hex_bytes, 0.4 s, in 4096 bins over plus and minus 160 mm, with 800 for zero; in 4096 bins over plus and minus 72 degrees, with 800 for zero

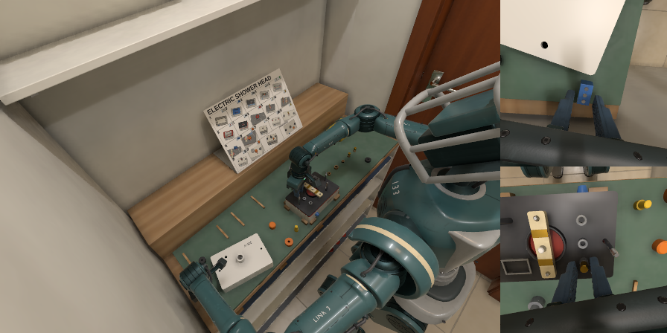R 97 838 599, 0 100 0, -61 0 -79, 20. L -243 883 226, 0 100 0, 54 0 -84, 28. Base. Camera 936, -9 74 67, 99 13 0

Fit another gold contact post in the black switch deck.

84766564F800801846D06800800800800800800BDD800800800
